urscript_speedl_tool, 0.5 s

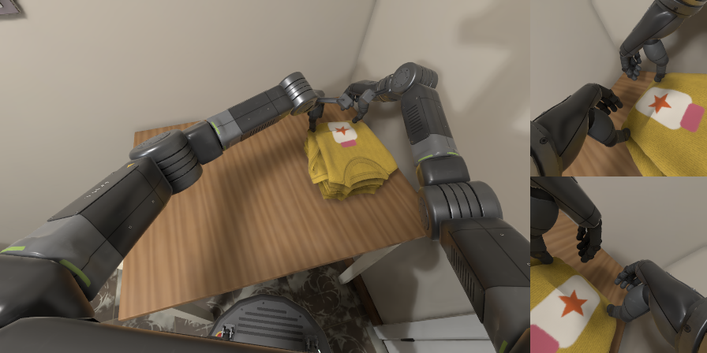R 264 489 591, -6 99 12, -41 -14 90, 42, tips 15 16 124, 21 73 125, 4 73 125, -13 74 122, -28 76 109. L 153 489 553, 20 98 9, -32 15 -93, 43, tips 15 -15 124, 21 -73 125, 4 -73 125, -13 -74 121, -28 -75 109. Base. Camera 583, -1 82 58, 100 1 0

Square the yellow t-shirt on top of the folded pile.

speedl(in_tool([0.011, -0.039, -0.084, -0.06, -0.03, 0.00]), a=5) # right
rq_move(149) # right
set_thumb([0.000, 0.005, -0.001]) # right
set_index([0.000, 0.000, 0.000]) # right
set_middle([0.000, 0.000, 0.000]) # right
set_ring([0.000, 0.002, 0.000]) # right
set_little([0.000, 0.003, 0.000]) # right
speedl(in_tool([0.011, 0.043, -0.083, 0.06, -0.01, 0.16]), a=5) # left
rq_move(154) # left
set_thumb([0.000, -0.012, 0.002]) # left
set_index([0.000, 0.000, 0.000]) # left
set_middle([0.000, 0.002, 0.000]) # left
set_ring([0.000, 0.000, 0.000]) # left
set_little([0.000, 0.000, 0.000]) # left
set_base([0.000, 0.000, 0.000])
